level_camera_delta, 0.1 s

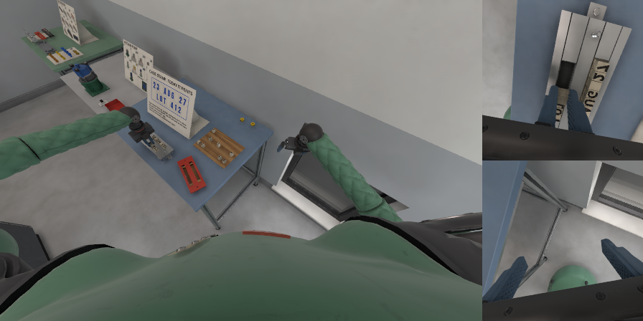R 256 690 482, -11 96 27, 99 13 -8, 110. L -527 746 577, 0 100 0, 65 0 76, 15. Base. Camera 797, 0 85 52, 100 0 0

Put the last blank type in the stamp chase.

R500500500500500500500 L501508499500500500494 B500500500
